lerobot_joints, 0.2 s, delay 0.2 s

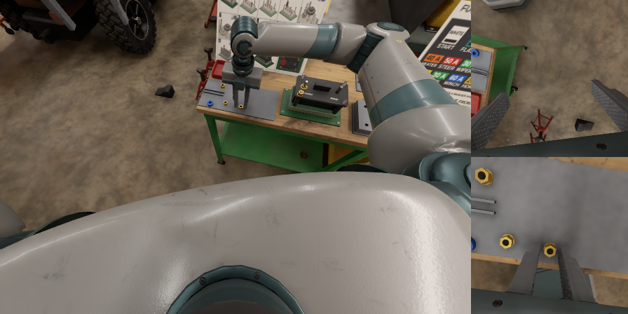R joints 75 31 -84 112 77 -93 -76, 537 -108 23, 0 0 -100, -41 -91 0, 28. L joints 107 39 -90 85 -77 102 -133, 657 268 294, 0 0 -100, 0 100 0, 128. Torso joints 682. Head -10 69. Camera 111 -9 554, 35 -6 -93, -17 -98 0
{"right_j1.pos": 75.1, "right_j2.pos": 31.3, "right_j3.pos": -84.4, "right_j4.pos": 111.8, "right_j5.pos": 77.3, "right_j6.pos": -92.5, "right_j7.pos": -76.5, "right_grip.pos": 22, "left_j1.pos": 107.5, "left_j2.pos": 39.4, "left_j3.pos": -89.8, "left_j4.pos": 85.2, "left_j5.pos": -77.4, "left_j6.pos": 102.2, "left_j7.pos": -132.8, "left_grip.pos": 100, "t1.pos": 681.9, "pan.pos": -10.1, "tilt.pos": 68.8}

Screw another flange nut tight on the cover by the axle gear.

{"right_j1.pos": 74.4, "right_j2.pos": 31.4, "right_j3.pos": -84.7, "right_j4.pos": 111.7, "right_j5.pos": 76.4, "right_j6.pos": -91.9, "right_j7.pos": -76.7, "right_grip.pos": 22, "left_j1.pos": 107.5, "left_j2.pos": 39.4, "left_j3.pos": -89.8, "left_j4.pos": 85.2, "left_j5.pos": -77.4, "left_j6.pos": 102.3, "left_j7.pos": -132.8, "left_grip.pos": 100, "t1.pos": 682.0, "pan.pos": -10.1, "tilt.pos": 68.8}
